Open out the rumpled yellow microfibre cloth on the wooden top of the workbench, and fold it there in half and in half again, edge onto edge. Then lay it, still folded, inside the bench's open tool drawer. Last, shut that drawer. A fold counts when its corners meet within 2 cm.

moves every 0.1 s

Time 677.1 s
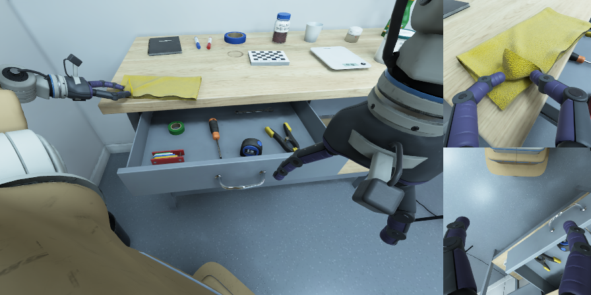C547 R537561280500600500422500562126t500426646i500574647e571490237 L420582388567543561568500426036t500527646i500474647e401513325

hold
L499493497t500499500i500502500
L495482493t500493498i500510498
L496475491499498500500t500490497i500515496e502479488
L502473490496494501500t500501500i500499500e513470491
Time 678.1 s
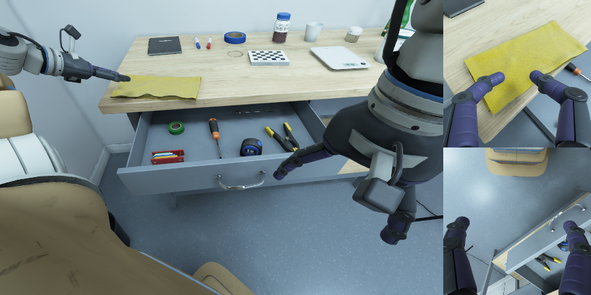C547 R537561280500600499422500562126t500426646i500574647e570490237 L426567383547556568584496445034t500525646i500475646e424488319

L520485493491486504500
L520486493491487504500
L520485494491487504500
L520485495491486504500
L521485494491486504500
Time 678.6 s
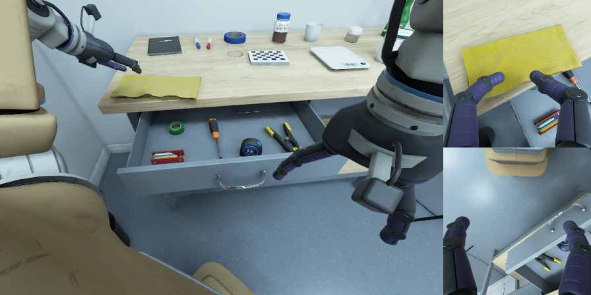C547 R537561280500600499422500562126t500426646i500574647e570490237 L436560380524570567595495470034t500525646i500475647e457479312

L520486494492487504500e553503478
L518486495492487503500
L516487495493488503500
L514490496494490503500
L510492497496493502500
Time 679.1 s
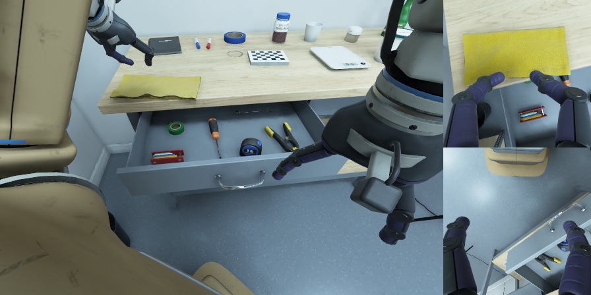C547 R537561280500600500422500562126t500426646i500574647e569490237 L445554378505580560600499493034t500525646i500475647e480482301

hold
hold
hold
hold
L500506509496500500500
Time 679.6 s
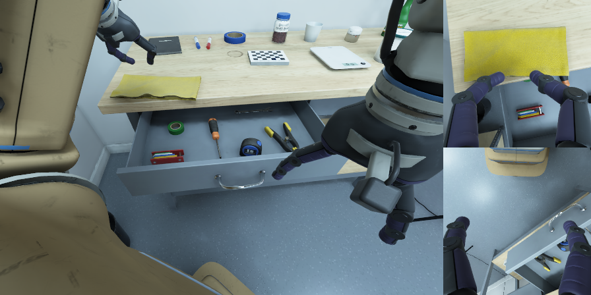C547 R537561280500600500422500562126t500426646i500574647e569490237 L446553378503581559600499495034t500525646i500475647e482483300

L498515521492500500500
L496523530488499501500
L496527535487499501500
L497531532488499500500
L498532526491499500500
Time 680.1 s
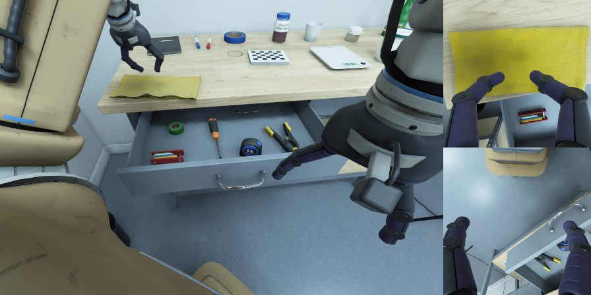C547 R537561280500600500422500562126t500426646i500574647e570490237 L444567393502592540600500497034t500525646i500475647e473491320

L499533517494500500500
L499530507498500500500
L499523502500500500500
L500514499e500507505
L500506498
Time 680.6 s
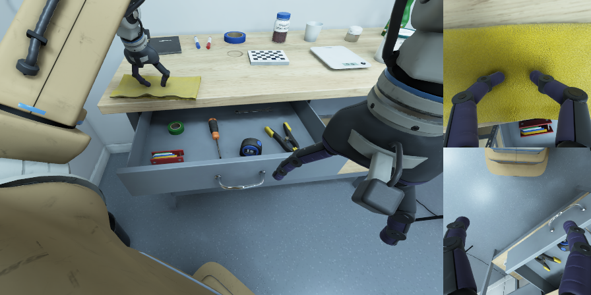C547 R537561280500600500422500562126t500426646i500574647e570490237 L444582399501594534600500497034t500525646i500475646e470499329

hold
Lt500501500
hold
Lt500496500i500504500
hold
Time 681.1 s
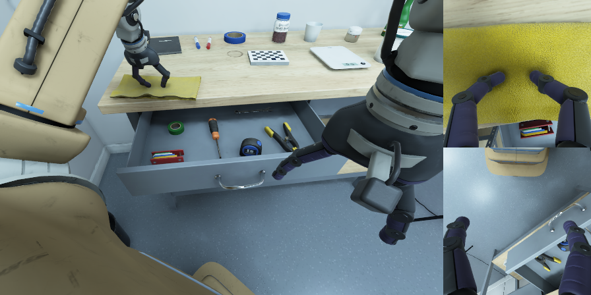C547 R537561280500600500422500562126t500426646i500574647e570490237 L444582399501594535600500497032t500524646i500476646e469499329

hold
Lt500496500i500504500
Lt500496500i500504500
Lt500496500
Lt500496500i500504500
Lt500496500i500504500
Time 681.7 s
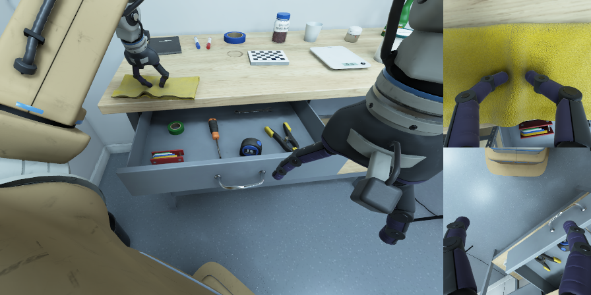C547 R537561280500600500422500562126t500426646i500574647e569490237 L444582399501594535600499497022t500519646i500480646e469499329

Lt500496500
Lt500495500i500499500
L501500498
Lt500495500
L500500498t500495500
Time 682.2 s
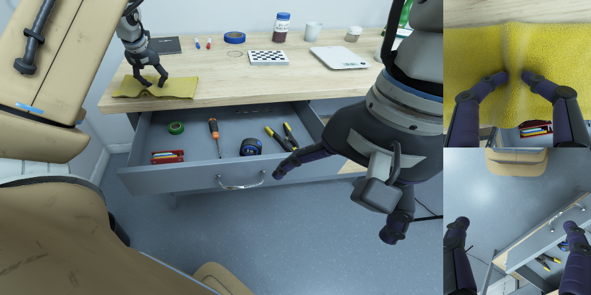C547 R536561280500600500422500562126t500426646i500574647e569490237 L444582399502594535600499497017t500513646i500480646e469499329

Lt500495500i500499501
Lt500495500
Lt500494500
hold
Lt500495497i500507498
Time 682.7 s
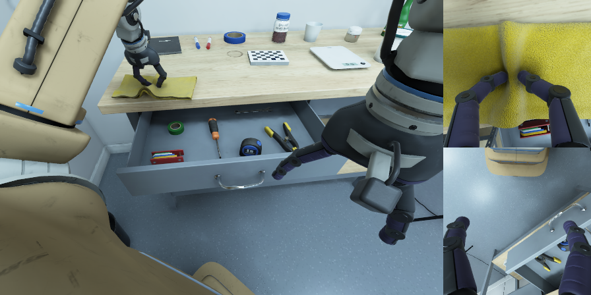C547 R536561280500600500422500562126t500426646i500574647e569490237 L444582399502594535600499497013t500508647i500479647e469499329

Lt500485492i500523491
Lt500476486i500535482
L500499498t500476485i500535480
Li500532482
hold
Lt500477486
Li500532483
L500496499
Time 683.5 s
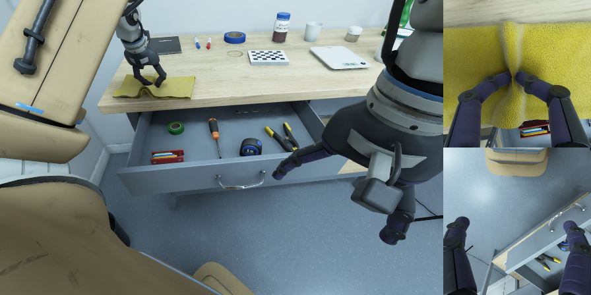C547 R537561280500600500422500562126t500426646i500574647e570490237 L444582399502594534600499497002t500505645i500486644e469499329

L500487500
L500477502
L501468503
L501461505
L500460505
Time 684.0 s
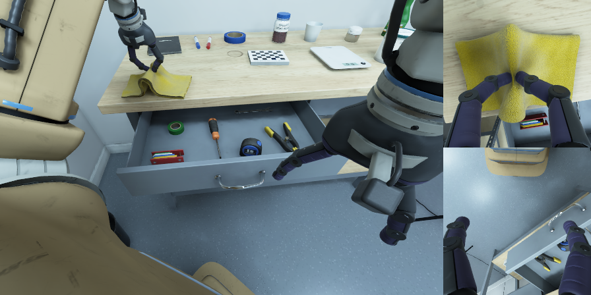C547 R537561280500600500422500562126t500426646i500574647e570490237 L444567401501594534600500497002t500505645i500486644e466494326

L500459505
L500459505
L500460505
L500463505
L501468504
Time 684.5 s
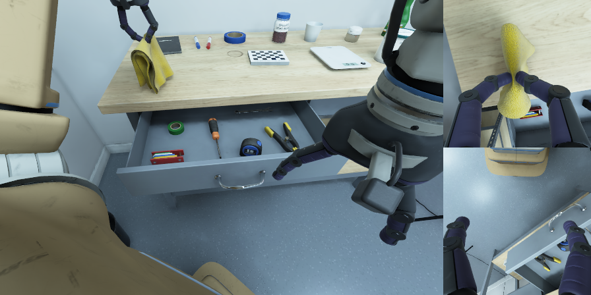C547 R537561280500600500422500562126t500426646i500574647e570490237 L444547405501594534600500497002t500505645i500486644e455488324

L500474502
L500482501
L500491499
L500496498
L501498498
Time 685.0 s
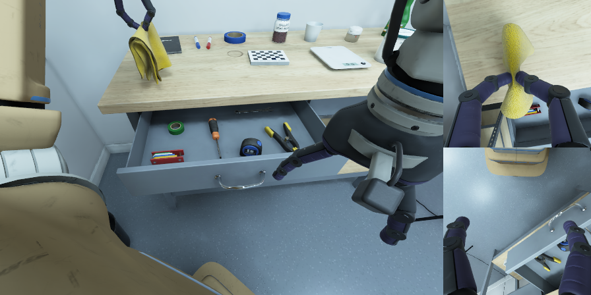C547 R537561280500600500422500562126t500426646i500574647e570490237 L444541406501594534600499497002t500505645i500486644e448488324

hold
hold
hold
hold
L500499497
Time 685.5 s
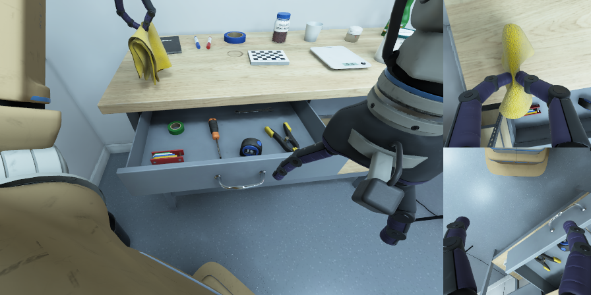C547 R537561280500600500422500562126t500426646i500574647e570490237 L444541406502594534600499497002t500505645i500486644e448488324

hold
hold
hold
hold
hold
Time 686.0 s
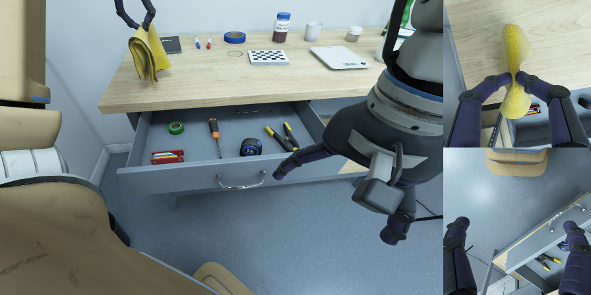C547 R537561280500600500422500562126t500426646i500574647e570490237 L444541406502594534600499497002t500505645i500486644e449488324

hold
hold
hold
hold
hold
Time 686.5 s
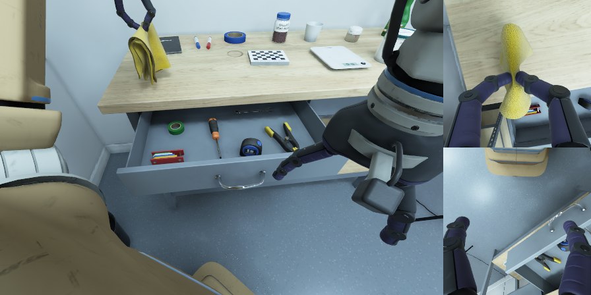C547 R537561280500600500422500562126t500426646i500574647e570490237 L444541406502594534600499497002t500505645i500486644e449488324

hold
hold
hold
hold
hold
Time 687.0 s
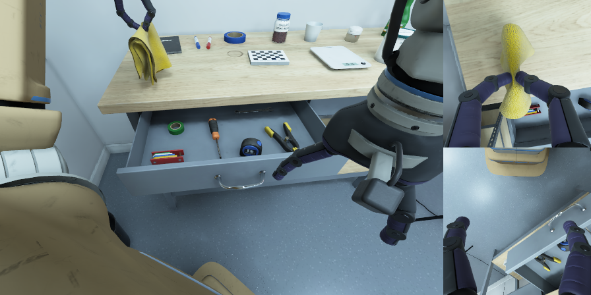C547 R537561280500600500422500562126t500426646i500574647e570490237 L444541406502594534600499497002t500505645i500486644e449488324

hold
hold
hold
hold
hold
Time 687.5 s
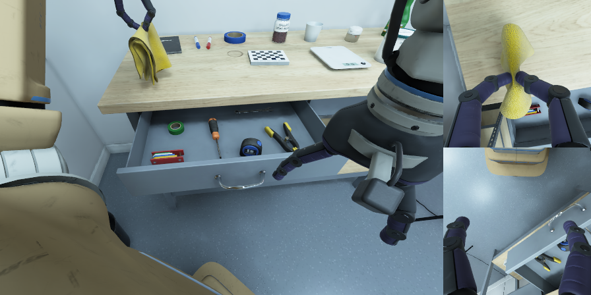C547 R537561280500600500422500562126t500426646i500574647e570490237 L444541406502594534600499497002t500505645i500486644e449488324

L502500498
L506509500
L510519502500500501500
L513525503
L515525502500500501500
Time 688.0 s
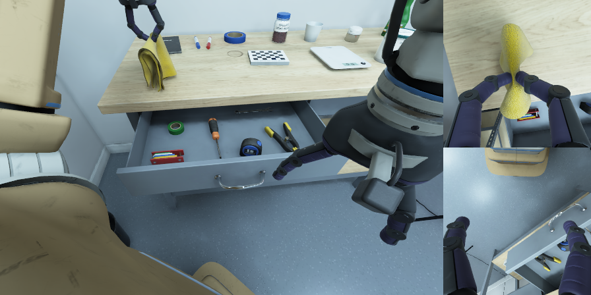C547 R537561280500600500422500562126t500426646i500574647e570490237 L449550407501594534600500497002t500505645i500486644e455490326

L519523501500500503500
L523519500501500505500
L527517499501500507500
L528516499500500508500e528513499
L527516499500500509500i500532482e527514498
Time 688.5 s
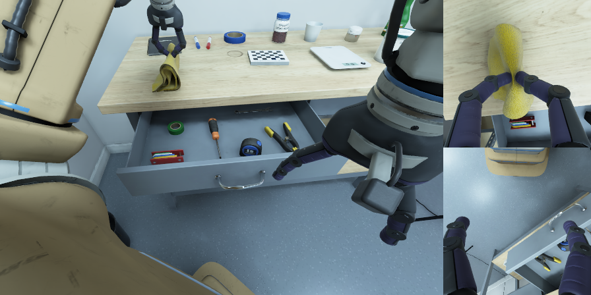C547 R537561280500600500422500562126t500426646i500574647e570490237 L462561408490593534599512497002t500505645i500486644e470496326

L527516498501500510500
L528516497501500510500
L526516497500500510500
L524516498500500510500
L522515498501500509500
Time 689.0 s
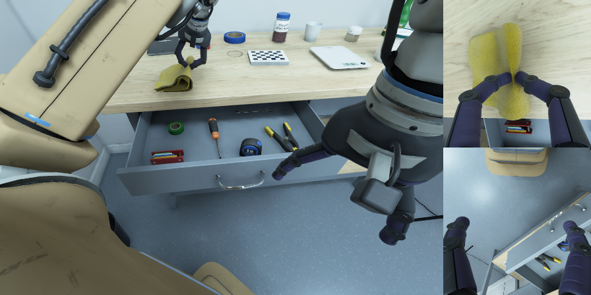C547 R536561280500600500422500562126t500426646i500574647e569490237 L474570408474590534596529497002t500505645i500486644e483505325

L520515497501500508500
L519514497501500508500
L517512498500500507500
L514510498500500506500
L507505498
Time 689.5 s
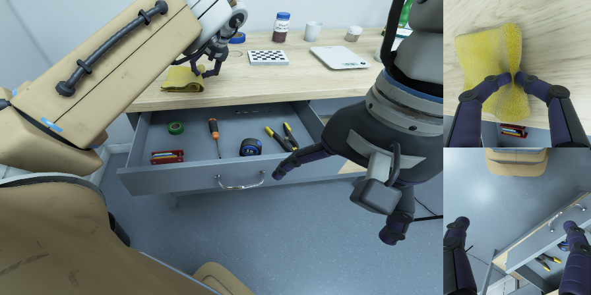C547 R536561280500600500422500562126t500426646i500574647e569490237 L483578408462586535591542498002t500505645i500486644e489515326

hold
L500498497
hold
hold
hold
L499498499
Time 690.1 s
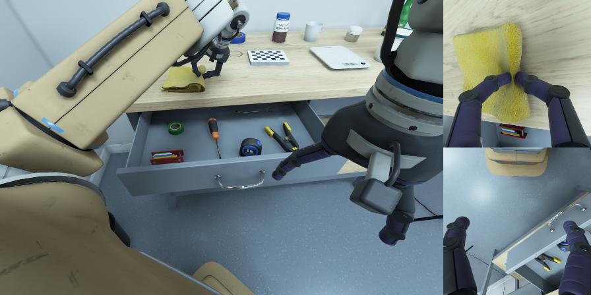C547 R536561280500600500422500562126t500426646i500574647e569490237 L484579408461585535591542498002t500505645i500486644e489515326

hold
L499498498
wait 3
Lt500481488i500529485
Lt500498496i500513494
Lt500517501i500493501
Lt500524501i500485502
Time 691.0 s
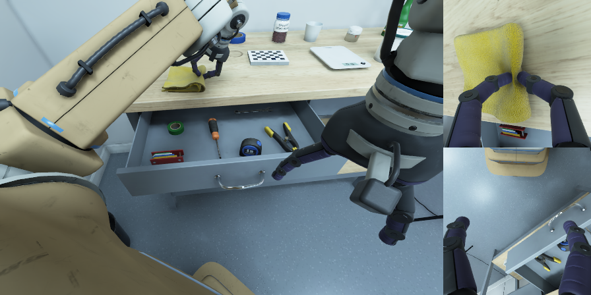C547 R536561280500600500422500562126t500426646i500574647e569490237 L484578408461585535591542498007t500511644i500487644e489515326

Lt500523501i500481503
Lt500512501i500488502
Lt500502500i500496500
hold
hold
Le501498499
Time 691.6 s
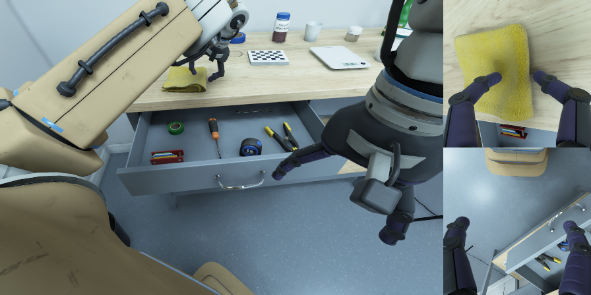C547 R536561280500600500422500562126t500426646i500574647e569490237 L484578408461585535591542498042t500530646i500471646e489515326

hold
L500497497e500496498
L504490498e498495499
L509480497e496496501
L507475493502501498500
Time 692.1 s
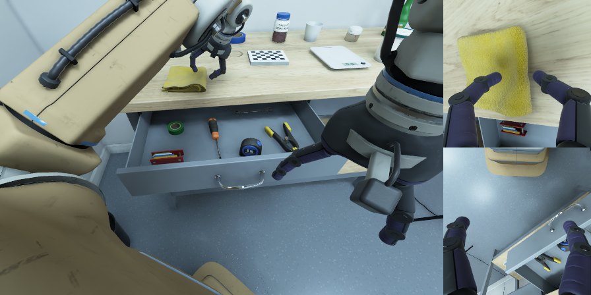C547 R536561280500600500422500562126t500426646i500574647e569490237 L486575408461585535591542498042t500530646i500471646e489511324

L501475487504501494500
L491478479506501490500
L481482474508502487500
L477484472509502486500e502469464
L477485472508501486500e492468468
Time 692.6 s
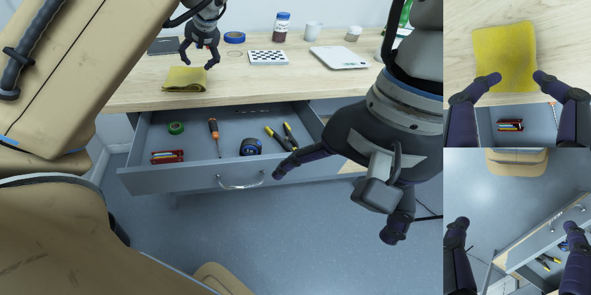C547 R536561280500600499422500562126t500426646i500574647e569490237 L480564398480586547597524499042t500530646i500471646e492495306

L477486472508501487500e487470472
L478488474507502488500
L481489478506501489500
L486491482505501491500e493490488
L492494489503501495500
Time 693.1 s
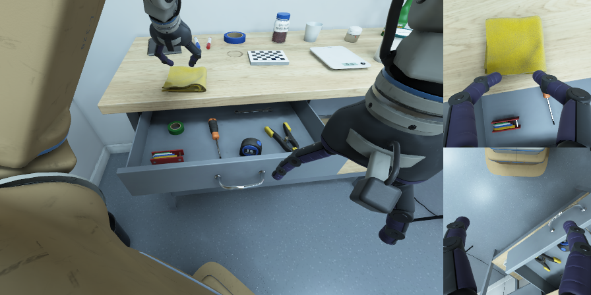C547 R536561280500600499422500562126t500426646i500574647e569490237 L470558386500581559600502498042t500530646i500471646e486483294

L497497495
L499498498
hold
L500498499
L505502508497499500500
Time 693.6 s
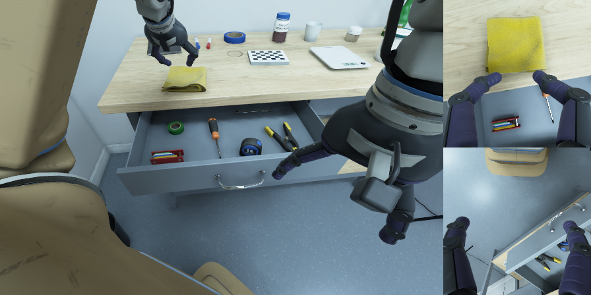C547 R536561280500600500422500562126t500426646i500574647e569490237 L470558386501581559600500497042t500530646i500471646e485482293

L511507519492499500500
L516512531488499500500
L519515538486498500500
L520519538486498499500e481531559
L518522534488499499500e480540557
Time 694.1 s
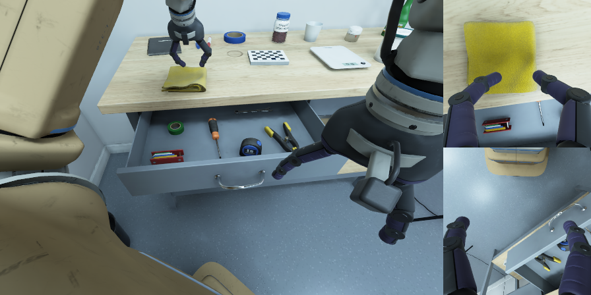C547 R536561280500600500422500562126t500426646i500574647e569490237 L478566402500592539600500500042t500530646i500471646e479492316

L512527524491499500500e484540545
L506530513495500500500e491533529
L504524504
L502516499
L500507498
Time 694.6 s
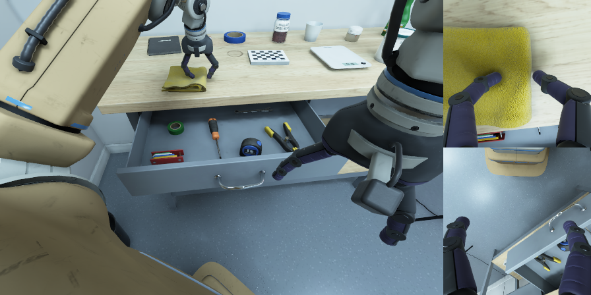C547 R536561280500600500422500562126t500426646i500574647e570490237 L482580409499595530600501501043t500530646i500470646e476505330

hold
L500500498
L500500498t500496499i500505499
Lt500492499i500512498
Lt500484495i500523493
